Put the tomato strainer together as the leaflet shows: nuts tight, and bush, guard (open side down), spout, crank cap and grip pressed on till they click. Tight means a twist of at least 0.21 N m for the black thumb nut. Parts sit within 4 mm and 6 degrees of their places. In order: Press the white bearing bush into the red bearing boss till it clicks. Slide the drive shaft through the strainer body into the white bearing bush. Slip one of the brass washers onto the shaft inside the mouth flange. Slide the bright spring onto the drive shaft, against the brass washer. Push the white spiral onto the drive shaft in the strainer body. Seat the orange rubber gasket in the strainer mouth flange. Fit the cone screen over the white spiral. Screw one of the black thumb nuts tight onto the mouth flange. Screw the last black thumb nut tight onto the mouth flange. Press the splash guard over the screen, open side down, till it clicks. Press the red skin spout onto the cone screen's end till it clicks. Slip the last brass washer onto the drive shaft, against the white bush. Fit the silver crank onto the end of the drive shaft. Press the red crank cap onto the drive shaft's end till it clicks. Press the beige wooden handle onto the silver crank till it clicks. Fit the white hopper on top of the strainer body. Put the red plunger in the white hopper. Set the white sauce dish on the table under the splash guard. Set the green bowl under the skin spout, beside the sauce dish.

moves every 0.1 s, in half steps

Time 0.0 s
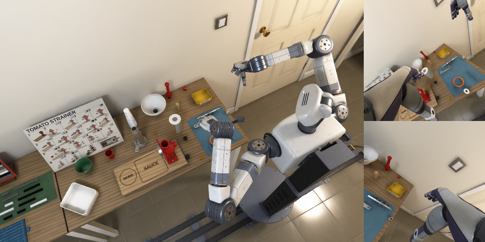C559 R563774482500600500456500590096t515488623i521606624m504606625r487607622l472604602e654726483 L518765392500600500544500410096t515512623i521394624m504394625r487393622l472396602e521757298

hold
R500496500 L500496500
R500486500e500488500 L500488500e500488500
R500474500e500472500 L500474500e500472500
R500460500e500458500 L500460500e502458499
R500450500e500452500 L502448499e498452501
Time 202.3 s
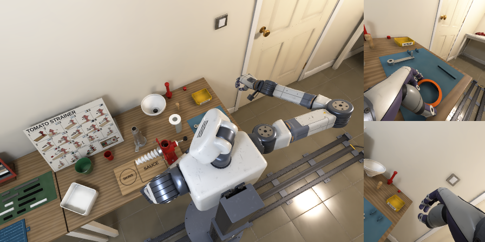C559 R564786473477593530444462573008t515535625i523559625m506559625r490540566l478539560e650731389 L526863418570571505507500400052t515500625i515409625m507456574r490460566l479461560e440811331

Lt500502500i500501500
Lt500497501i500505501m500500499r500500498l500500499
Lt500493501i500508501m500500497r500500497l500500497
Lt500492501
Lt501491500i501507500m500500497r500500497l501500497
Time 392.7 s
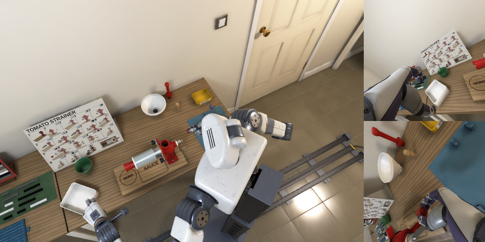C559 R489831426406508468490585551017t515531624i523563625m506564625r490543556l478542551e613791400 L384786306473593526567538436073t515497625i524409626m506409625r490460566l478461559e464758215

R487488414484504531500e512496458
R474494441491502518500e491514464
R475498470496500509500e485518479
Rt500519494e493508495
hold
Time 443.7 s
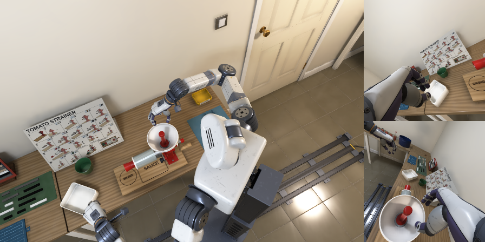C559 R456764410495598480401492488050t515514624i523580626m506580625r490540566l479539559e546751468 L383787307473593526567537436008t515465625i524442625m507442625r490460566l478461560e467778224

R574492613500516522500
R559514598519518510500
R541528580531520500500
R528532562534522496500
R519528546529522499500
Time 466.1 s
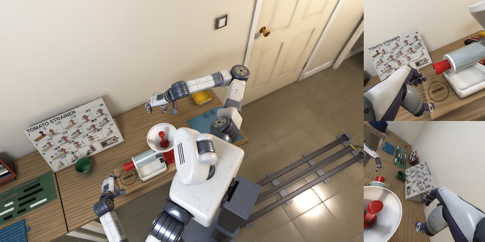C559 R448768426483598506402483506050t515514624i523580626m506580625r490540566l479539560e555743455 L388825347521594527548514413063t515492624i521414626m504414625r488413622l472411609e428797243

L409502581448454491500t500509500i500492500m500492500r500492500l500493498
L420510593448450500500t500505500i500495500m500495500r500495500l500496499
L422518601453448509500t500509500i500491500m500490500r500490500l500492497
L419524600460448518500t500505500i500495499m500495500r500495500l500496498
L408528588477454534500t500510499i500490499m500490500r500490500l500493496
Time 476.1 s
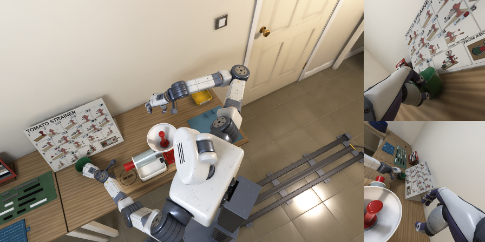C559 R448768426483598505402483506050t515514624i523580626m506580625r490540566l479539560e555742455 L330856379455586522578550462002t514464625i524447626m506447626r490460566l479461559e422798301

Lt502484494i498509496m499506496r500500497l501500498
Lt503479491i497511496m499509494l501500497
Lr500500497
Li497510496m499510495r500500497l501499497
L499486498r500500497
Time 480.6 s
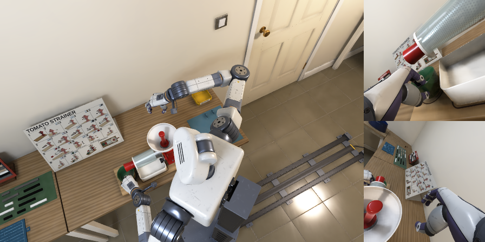C559 R448769426483598505402483506050t515514624i523580626m506580625r490540566l479539560e555743455 L398853359470589535559546433000t514461624i524449625m506448625r490457556l478458551e445806246

hold
Lt502482493i497508497m500508496
Lt501484493i498507497m500507496
Lt501485495m500506497
Lt501487495
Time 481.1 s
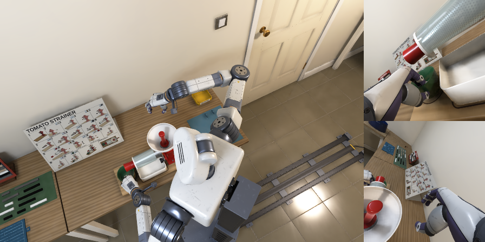C559 R448768426483598505402483506050t515514624i523580626m506580625r490540566l479539560e555743455 L398853359470589535559546433000t514461624i524448625m506447625r490457556l478458551e445806246

Lt501488496i498506498m499506497
Lm499505497
Lt501489496
Li499506498
Lm500505498
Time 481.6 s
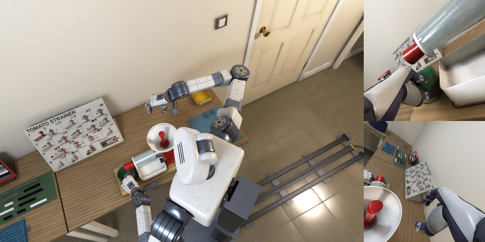C559 R448768426483598505402483506050t515514624i523580626m506580625r490540566l479539560e555743455 L398853359470589535559546433000t514461624i523448626m506447625r490457556l478458551e445806246

L499500498
L498500496
L497500495
L499500494t501490497
L499500494
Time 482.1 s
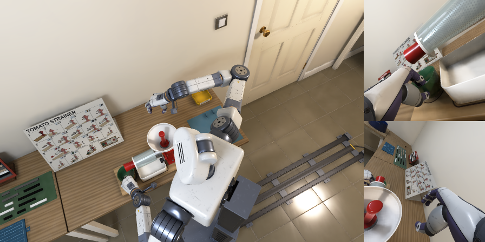C559 R448768426483598505402483506050t515514624i523580626m506580625r490540566l479539560e555743455 L398853358470589535559546433000t514461624i524448626m506447625r490457556l478458551e445806245

hold
hold
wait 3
L497500499
hold
hold
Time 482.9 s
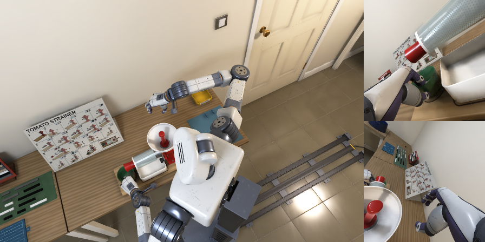C559 R448768426483598505402483506050t515514624i523580626m506580625r490540566l479539560e555743455 L398853358470589535559546433000t514462624i524449626m506447625r490457556l478458551e445806245

hold
L497502499t502492498i499504499m500504498
Lt501497499i500501499m500501499
Lt500501500i500499500m500499500
Lt500503500i500496500m500497500
Lt500505500i500495500m500496500
Lt500515500i500485500m500485499r500502504l500501504
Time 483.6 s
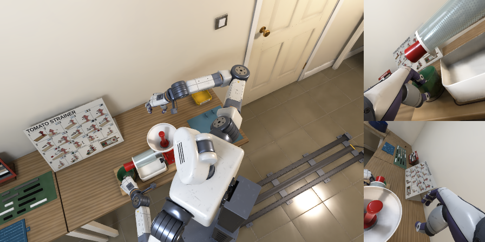C559 R448768426483598505402483506050t515514624i523580626m506580625r490540566l479539560e555743455 L397853357470589535559546433006t514465624i524445626m507443626r490457556l478458551e445806245

Lt500511500i500486500r500501504l500501503
Lt500506500i500491500m500492500r500502507l501502505
Ll500500503
Lr500500503l500500503
Lr500500502l500500503
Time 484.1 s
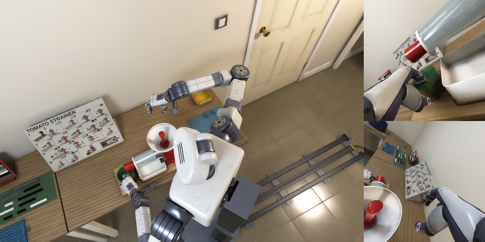C559 R448768426483598505402483506050t515514624i523580626m506580625r490540566l479539560e555743455 L397853358470589535559546434028t514475624i524432626m507431625r490459563l478460556e445806245

Lr500500502l501500502
hold
Lr500500501l501500501
Lr500500501
Ll500501501
L499492498
L498482496
L495468491
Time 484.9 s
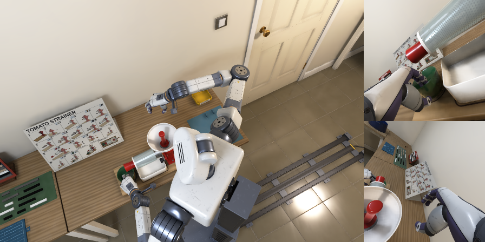C559 R448768426483598505402483506050t515514624i523580626m506580625r490540566l479539560e555743455 L397852357470589536559546434028t514475624i524432626m507431625r490460566l478461560e444805244

L490458485499500498500
L484452474
L482450460
L482448444
L485446431
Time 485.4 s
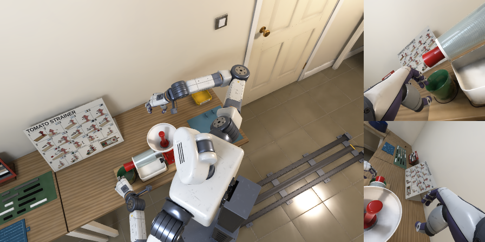C559 R448769426483598505402483506050t515514624i523580626m506580625r490540566l479539560e555742455 L394840350471589535559546433028t514475624i524432626m507431625r490460566l478461560e438798235

L489450431e480436431
L494458445
L497472463
L498486483
L500498496
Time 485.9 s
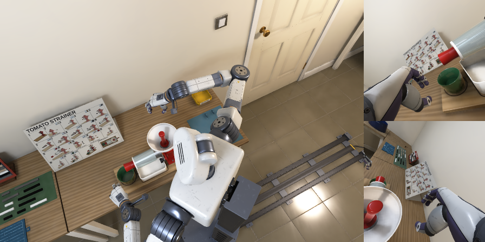C559 R448768426483598505402483506050t515514624i523580626m506580625r490540566l479539560e555742455 L392831338471589535559546433028t514475624i524432626m507431625r490460566l478461560e435786223

hold
hold
hold
hold
hold
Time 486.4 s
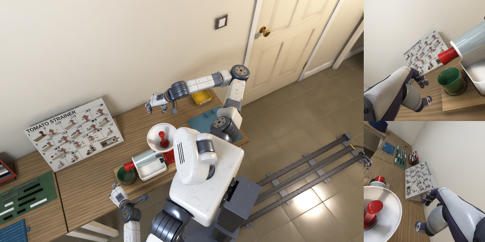C559 R448768426483598505402483506050t515514624i523580626m506580625r490540566l479539560e555743455 L392831338471589535559546433028t514475624i524432626m507431625r490460566l478461560e435786223

hold
hold
hold
hold
hold
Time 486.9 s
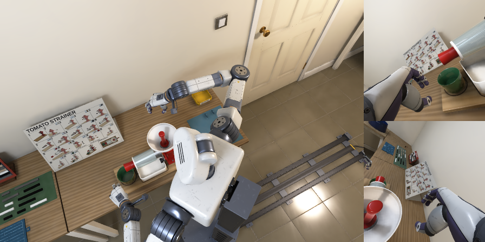C559 R448768426483598505402483506050t515514624i523580626m506580625r490540566l479539560e555743455 L392831338471589535559546433028t514475624i524432626m507431625r490460566l478461560e435786223

done
